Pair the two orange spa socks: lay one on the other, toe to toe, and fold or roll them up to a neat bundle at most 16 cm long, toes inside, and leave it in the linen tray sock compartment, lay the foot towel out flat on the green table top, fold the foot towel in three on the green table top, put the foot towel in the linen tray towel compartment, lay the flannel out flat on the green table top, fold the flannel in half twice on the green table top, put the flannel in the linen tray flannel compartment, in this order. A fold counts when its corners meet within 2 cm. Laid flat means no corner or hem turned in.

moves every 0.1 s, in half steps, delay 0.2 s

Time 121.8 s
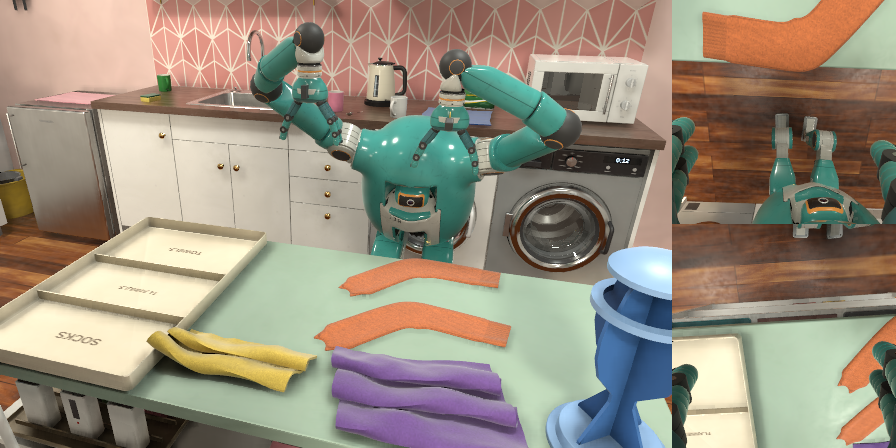C524 R484575556500600500596500472126t500425646i512574647m488574647e450552613 L568588539500600500404500528126t500575645i512426647m488426647e634565537

hold
B504501500
B513505500
B526511500
B539516500
B548520501
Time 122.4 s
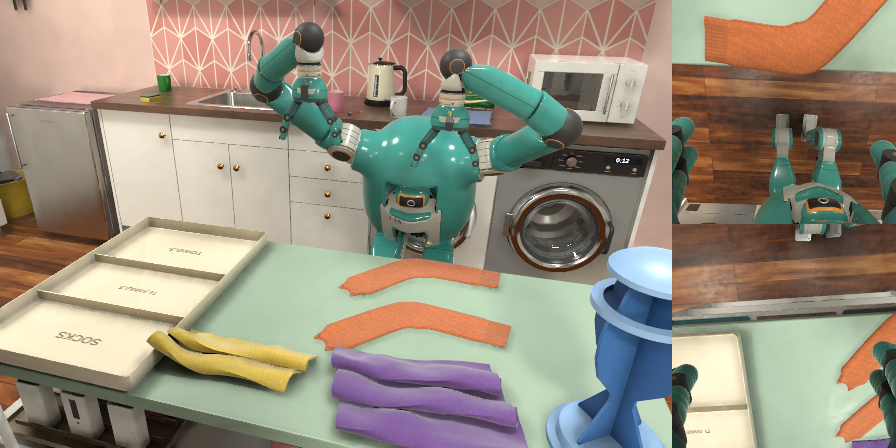C524 R484575554500600499596500472126t500425646i512574647m488574647e451552610 L568587536500600500404500528126t500575645i512426647m488426647e634565535

B554522501
B556522500
B556522500
B551521501
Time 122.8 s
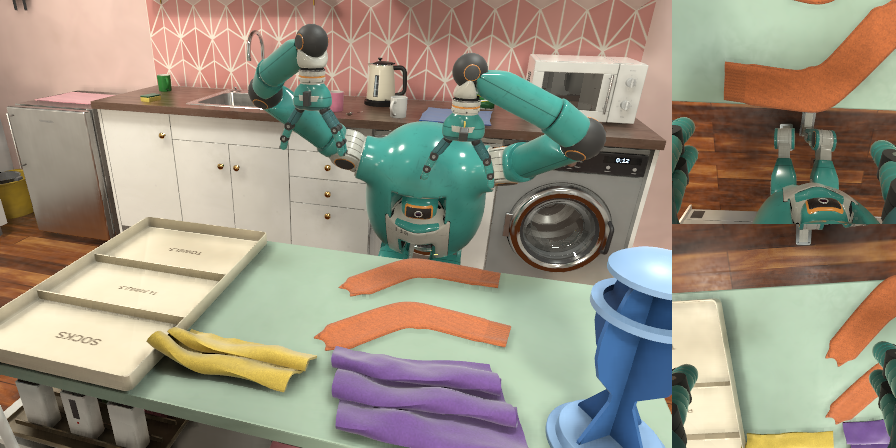C524 R487575530500600500596500472126t500425646i512574647m488574647e453552589 L571588512500600500404500528126t500575645i512426647m488426647e637565514

B544518501
B534513500
B522508500
B508504500
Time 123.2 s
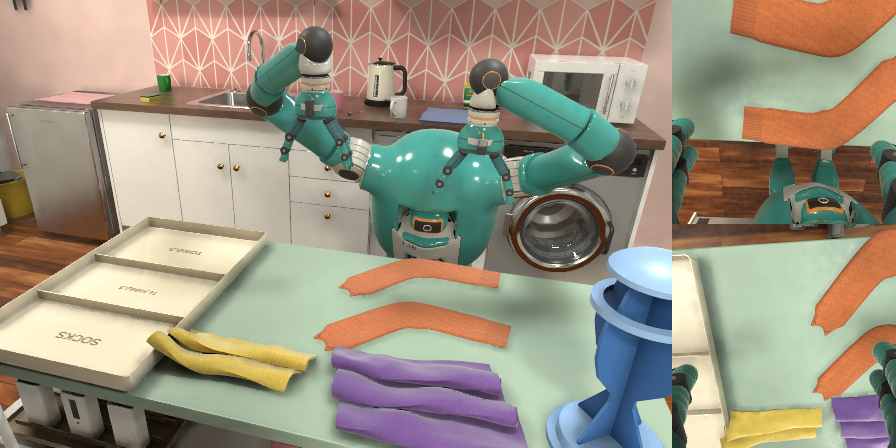C524 R490575506500600500596500472126t500425646i512574647m488574647e455552565 L574588489500600501404500528126t500575645i512426647m488426647e639565490

hold
hold
hold
hold
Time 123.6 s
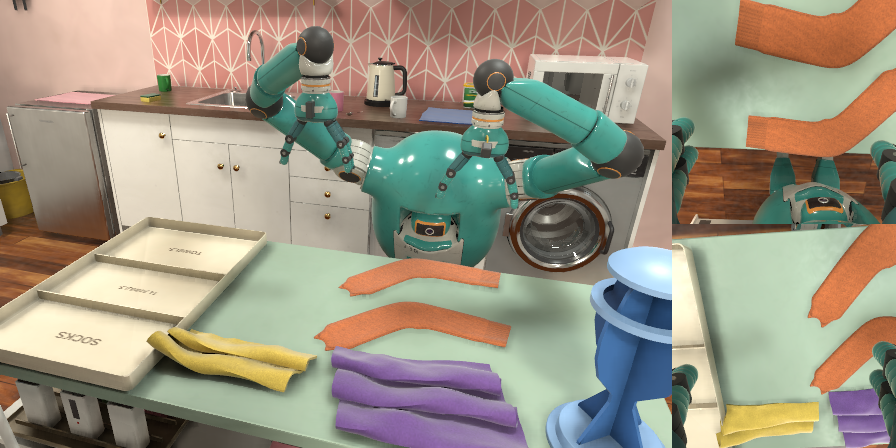C524 R490575503500600500596500472126t500425646i512574647m488574647e456552559 L574588486500600500404500528126t500575645i512426647m488426647e640565484

hold
hold
hold
hold
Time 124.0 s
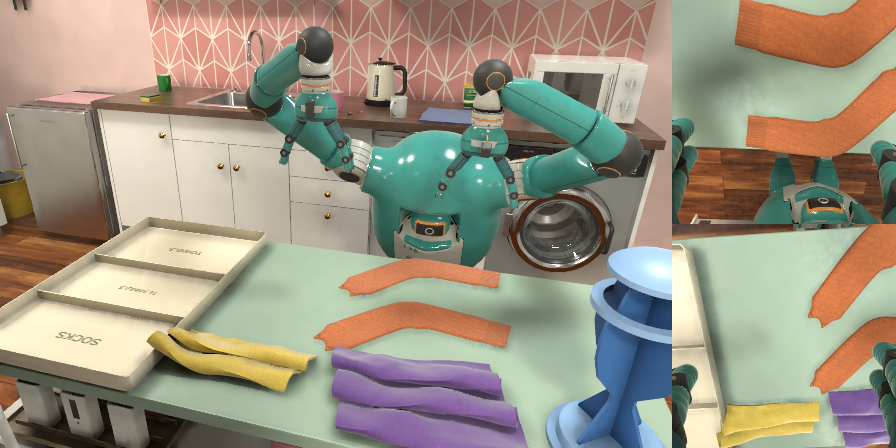C524 R490575503500600500596500472126t500425646i512574647m488574647e456552559 L574588486500600500404500528126t500575645i512426647m488426647e640565484

R507510499500496500500t500501500 L505506504t500499500i500501500m500501500
R514520498500490500500t500505502i500496501m500496501 L510514512t500495502i500504502m500504502e519496507
R524530496500484500500t500503500i500497500m500497500 L516522521500502500500t500497500i500503500m500503500e531490513
R531540495500478500500t500508500i500492500m500492500e494516484 L520530528t500492500i500508500m500508500e538492514
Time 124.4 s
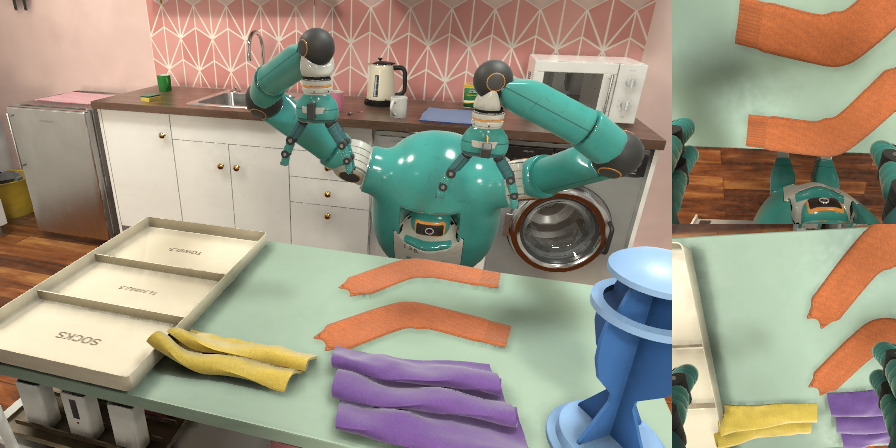C524 R491577503500600500597500474126t500426646i512574647m488574647e456553559 L574589487500600500404500528126t500574646i512427647m488427647e640565484

R535552493500472500500t500507500i500499500m500499500e490528475 L524540532500502500500t500491499i500510499m500510499
R537562489500468500500t500509502i500493502m500493502 L527548536t500496501i500502501m500502501
R539566488500468500500t500502499i500495499m500495499 L528552534502504501500t500502499i500500499m500500499
R540568491501466498500t500507499i500491499m500491499 L530554530t500495499i500508499m500508499
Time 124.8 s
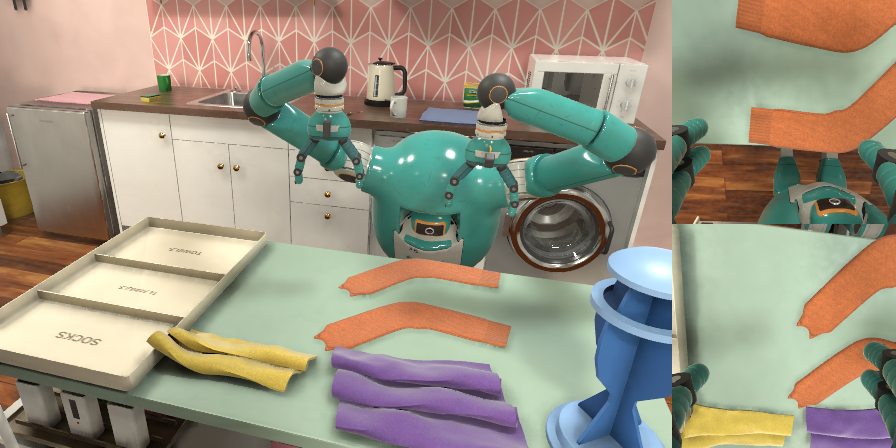C524 R498586501500600500600500492116t500435647i512568647m488568647e455556556 L579596493500600500404500529111t500565646i512437647m488437647e648564487

R537572492501466498500t500506498i500492498m500492498 L526556528500504500500t500491499
R534574494500466500500t500507499i500490499m500490499 L520556528t500489500i500511500m500511500e527514504
R532574493500466500500t500506500i500489500m500489500 L517558524t500492500i500512500m500512500
R530572493498464499500t500506500i500487500m500487500 L518558522502502501500t500494500i500512500m500512500
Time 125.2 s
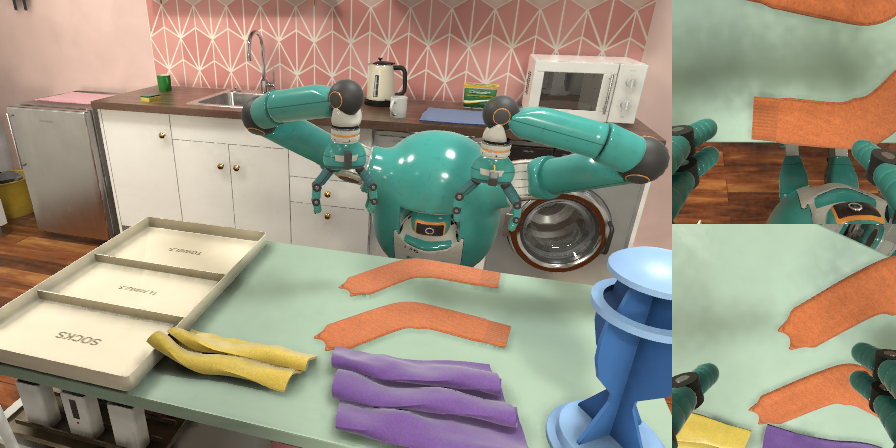C524 R506602500500600500599500517097t500442646i512557647m488557647e454561550 L585608500500600500405500532098t500559646i512444647m488444647e655569487

R525572494499464497500t500507500i500488500m500488500 L518560518502504501500t500494500i500512500m500512500
R520574496501466498500t500507500i500488500m500488500 L514558516500504500500t500493500i500512500m500512500
R516574499500470500500t500507500i500489500m500489500 L511560514t500492500i500511500m500511500
R514572498500474500500t500508500i500495500m500495500 L507560512500502500500t500491500i500505500m500505500e508518497
